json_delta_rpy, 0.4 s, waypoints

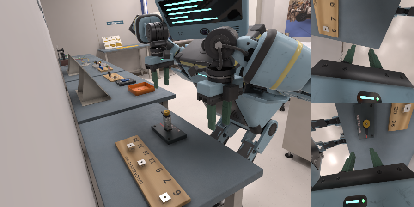R 389 -15 201, 0 -1 -100, 100 9 0, 44. L 412 341 175, 1 0 -100, -100 1 -1, 40. Base. Camera 760 687 439, -40 -84 -38, -88 46 -10

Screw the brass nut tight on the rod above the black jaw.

{"done": true}
